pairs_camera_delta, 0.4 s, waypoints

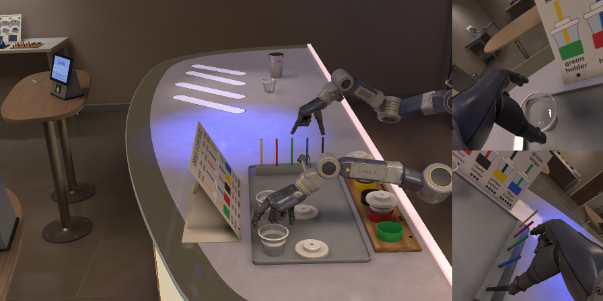R 316 -72 2046, -3 92 38, -100 -3 -2, 72, tips 15 -13 123, 15 105 124, 6 43 75, -10 41 66, -21 39 60. L 141 213 1566, -16 87 47, 95 1 30, 96, tips 15 12 123, 24 -104 125, 7 -107 125, -10 -40 66, -21 -39 60. Base. Camera 917, -4 -92 -39

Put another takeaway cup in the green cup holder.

R: position x=-1 y=+4 z=+1 rotation rx=-0.2 ry=-0.7 rz=-0.6 grip=-18 thumb thumb_x=+0 thumb_y=+13 thumb_z=+2 index index_x=+0 index_y=-13 index_z=+2 middle middle_x=+0 middle_y=+0 middle_z=+0 little little_x=+0 little_y=-1 little_z=-1 | L: position x=+0 y=+5 z=+2 thumb thumb_x=+0 thumb_y=+1 thumb_z=+0 index index_x=+0 index_y=-1 index_z=+0 middle middle_x=+0 middle_y=+0 middle_z=+0 ring ring_x=+0 ring_y=+0 ring_z=+0 little little_x=+1 little_y=+0 little_z=+0 | base forward=+0 left=+0 turn_left=+0.0
